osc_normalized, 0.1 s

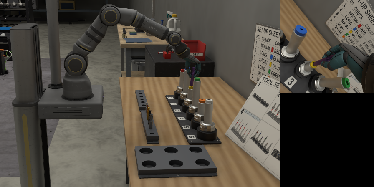R 616 54 199, 3 1 -100, 99 10 3, 7, tips 14 29 104, 20 50 105, 6 48 106. Base. Camera 211 -1543 616, 9 95 -30, 100 -9 2

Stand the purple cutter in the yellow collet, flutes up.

[-0.003, -0.003, -0.014, 0.000, 0.000, 0.000, 1.00, 0.000, 0.000, 0.000, 0.000, 0.000, 0.000, 0.000, 0.000, 0.000, 0.000, 0.000, 0.000]
